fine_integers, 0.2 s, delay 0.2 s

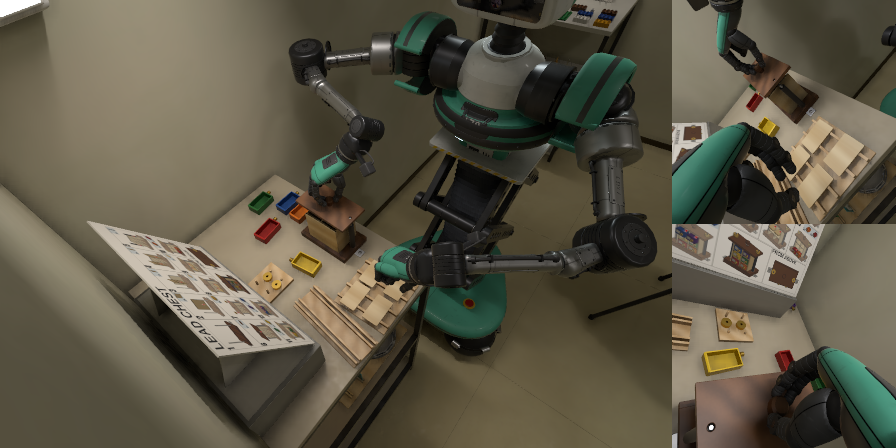R 436 -206 968, 0 -3 -100, 77 -63 2, 15, tips 16 30 124, 24 61 125, 6 60 124, -10 43 56, -22 41 51. L 520 79 964, 9 -1 -100, 21 98 0, 13, tips 15 -33 124, 24 -61 125, 7 -61 125, -10 -40 66, -21 -39 60. Base. Camera 862 297 1672, -41 -48 -78, -67 74 -9
43560,-20603,96835,28130,13321,-165,1545,1577,3016,12432,2426,6091,12516,596,6031,12437,-978,4312,5616,-2185,4148,5109,52008,7927,96431,3183,30367,-85,1323,1467,-3256,12418,2381,-6071,12504,652,-6085,12492,-969,-4030,6591,-2130,-3932,5967,0,0,0

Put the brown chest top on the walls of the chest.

43674,-20678,96471,28163,13487,-58,64,1708,4605,11937,2302,5423,12332,566,5094,11996,-997,4255,5573,-2117,4069,5187,52009,7932,96430,3182,30367,-85,1318,1465,-3261,12395,2437,-6138,12532,650,-6091,12489,-969,-4030,6598,-2118,-3941,5968,5,-1,0
